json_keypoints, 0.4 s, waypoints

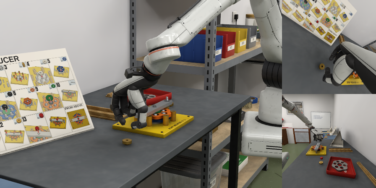R 527 345 53, -1 -1 -100, 81 -59 0, 20, tips 24 37 155, 24 96 157, 9 62 105, -14 57 94, -30 56 84. Base. Camera 159 1693 501, 23 -94 -24, -97 -24 0
{"arm": {"points": [528.2, 347.2, 172.8, 510.8, 357.3, 52.8, 543.0, 333.6, 52.8], "thumb": [24.2, 37.5, 154.5], "index": [24.0, 95.8, 156.6], "middle": [9.0, 61.6, 105.1], "ring": [-14.0, 57.2, 94.0], "little": [-30.0, 55.8, 84.2]}, "base": [0.0, 0.0, 0.000]}

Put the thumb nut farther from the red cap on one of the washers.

{"arm": {"points": [528.9, 354.6, 116.7, 512.6, 366.7, -3.2, 545.0, 343.3, -3.3], "thumb": [24.1, 37.9, 154.6], "index": [24.0, 95.3, 156.3], "middle": [8.9, 61.7, 105.1], "ring": [-14.0, 57.1, 93.3], "little": [-30.0, 55.9, 84.1]}, "base": [-0.1, 0.1, 0.000]}
